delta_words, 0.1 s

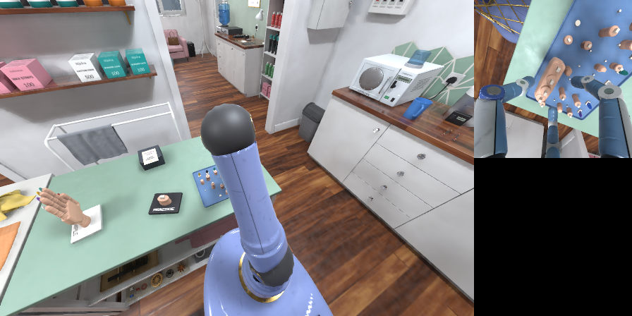R 24 617 485, 0 100 0, -43 0 90, 66, tips 0 -41 146, 36 20 146, -35 20 147. Base. Camera 731, 0 72 69, 100 0 0

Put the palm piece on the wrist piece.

R down 22 near 1 ccw 1 close 1t500500500i500500500m500500500
